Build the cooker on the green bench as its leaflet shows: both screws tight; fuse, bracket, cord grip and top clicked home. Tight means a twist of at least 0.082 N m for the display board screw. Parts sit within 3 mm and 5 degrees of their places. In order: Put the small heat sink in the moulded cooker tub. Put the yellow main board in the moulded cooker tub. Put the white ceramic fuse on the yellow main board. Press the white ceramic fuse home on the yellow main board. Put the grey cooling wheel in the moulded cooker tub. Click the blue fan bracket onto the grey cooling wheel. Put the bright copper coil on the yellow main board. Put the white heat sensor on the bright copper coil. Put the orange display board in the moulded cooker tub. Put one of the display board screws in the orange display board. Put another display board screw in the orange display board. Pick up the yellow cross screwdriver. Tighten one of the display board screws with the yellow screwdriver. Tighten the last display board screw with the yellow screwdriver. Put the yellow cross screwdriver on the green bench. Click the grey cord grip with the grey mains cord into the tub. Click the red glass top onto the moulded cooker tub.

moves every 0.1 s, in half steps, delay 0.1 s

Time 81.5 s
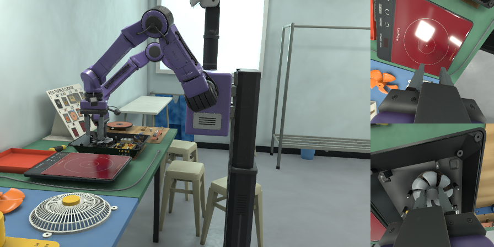C512 R398613660501600499508501600032e462504670 L416583567500600500600500507040e478477539

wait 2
R500502500
R502506499
R503510498
R503512498
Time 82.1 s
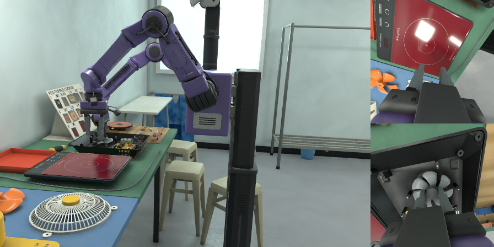C512 R399614660501600499508501600032e462505670 L416583567500600500600500507040e478477539

R502512499
R500512500
R500512500
R500512500
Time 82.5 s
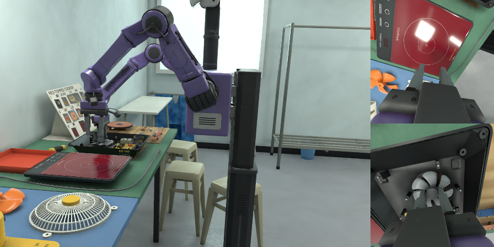C512 R399616660501600499508501600032e462506670 L416583567500600500600500507040e478477539

R500510500
hold
hold
hold
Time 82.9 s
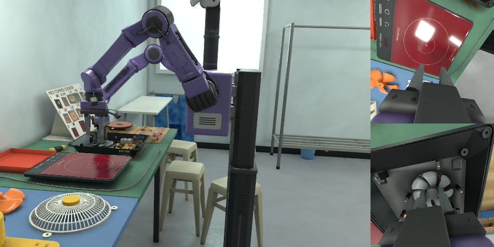C512 R399617659501600499508501600032e461507669 L416583567500600500600500507040e478477539

R500504500500500500514
R500504500500500500508
hold
hold
hold
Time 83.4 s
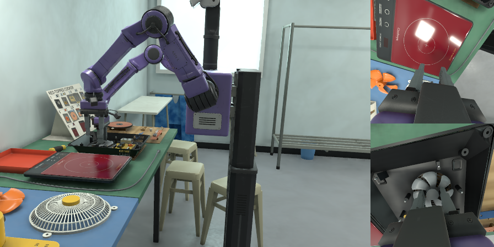C512 R399618660501600499508501600040e461507669 L416583567500600500600500507040e478477539

hold
R503476501
R504454502
R508440509
R518444522
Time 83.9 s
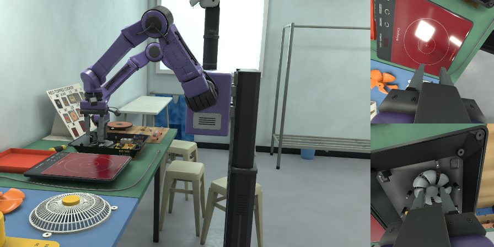C512 R399614660501600499508501600040e462504670 L416583567500600500600500507040e478477539

R535460544
R549478568500500500504
R563492586
R570498598
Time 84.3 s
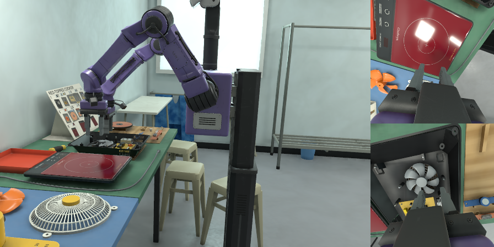C512 R406606668500600499508501600044e468496674 L416583567500600500600500507040e478477539

R575500602
R576502604501500497504
R575500602
R574500600501500497503
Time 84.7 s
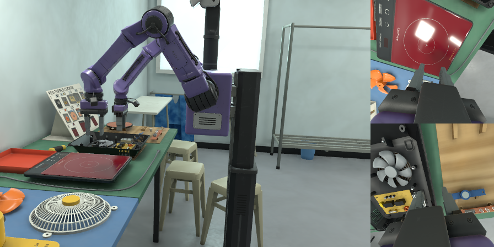C512 R419606687501600499508501600048e475489685 L416583567500600500600500507040e478477539

R572498597
R568500592500502500504
R557508577
R544518560502502499503
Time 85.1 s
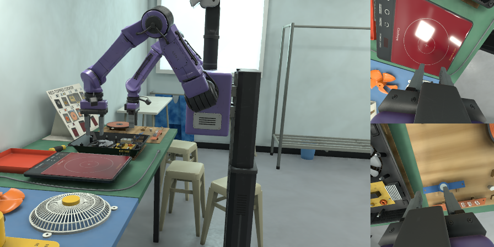C512 R432606704501600498508501600055e483485695 L416583567500600500600500507040e478477539

R526532538502500499500
R513542520e487522520
R504538507
R501528502
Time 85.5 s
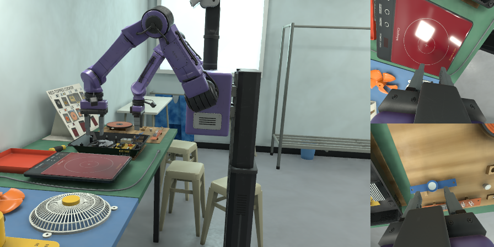C512 R437612710501600499508501600058e484487701 L416583567500600500600500507040e478477539

hold
R499504498500500500505
hold
R500500500500500500497
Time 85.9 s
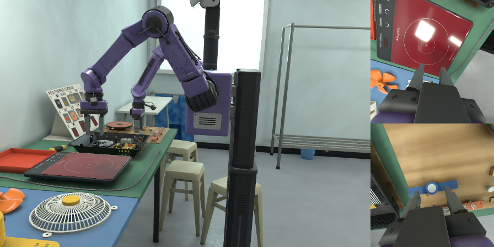C512 R437615711501600499508501600063e482489702 L416583567500600500600500507040e478477539

hold
hold
hold
hold
R497504499499500479497
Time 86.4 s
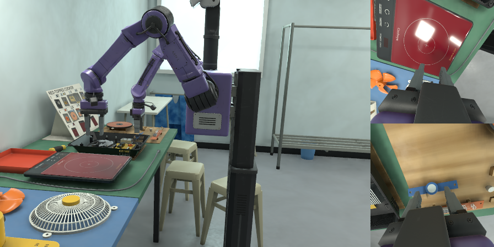C512 R437615711501600499508501600060e482489702 L416583567500600500600500507040e478477539

R494508501496500460490
R489512502495498439495
R487512501494498433500
R490510499494498438500
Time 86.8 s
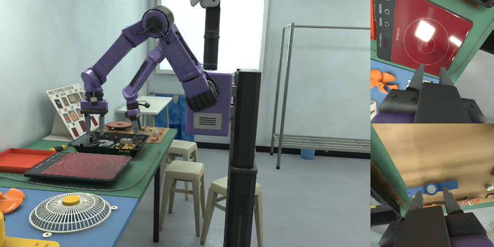C512 R436616711521598497508501600052e476496701 L416583567500600500600500507040e478477539

R494508499496498451500
R506512499498500471500
R513518499500500486500
R516520499500500496503
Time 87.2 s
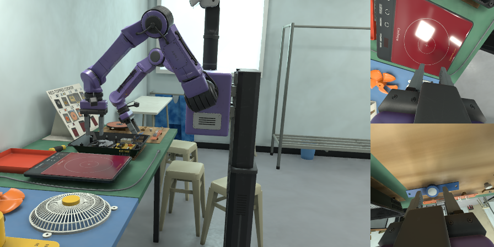C512 R435618711552585495508501600052e465511698 L416583567500600500600500507040e478477539

R512518500499500498460
R507510500500500500460
R503504501500500500460
R503502501500500500490
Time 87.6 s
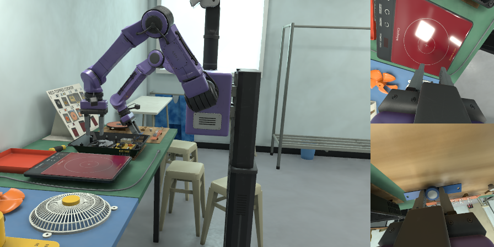C512 R437621711553584494508501600035e464513698 L416583567500600500600500507040e478477539

R503502501500500500490
R503502501500500500490
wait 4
R500478500
R499454498
R490432487500500504500
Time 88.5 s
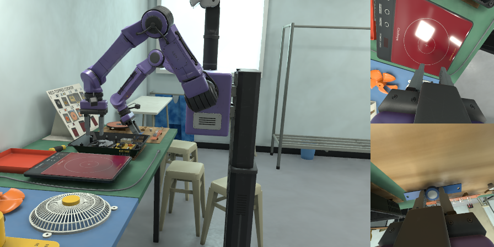C512 R437619711553584494508502600034e464513699 L416583567500600500600500507040e478477539

R483428476501500506500
R467440454501500513500
R454460437502500518500
R441480419501500525500
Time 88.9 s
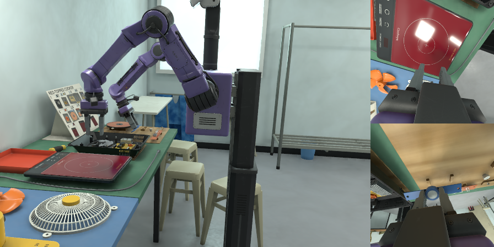C512 R433608705548588495508501600034e468504696 L416583567500600500600500507040e478477539

R436494408502500529500
R430498402503500531500
R428500399503500531500
R426500400501500532500
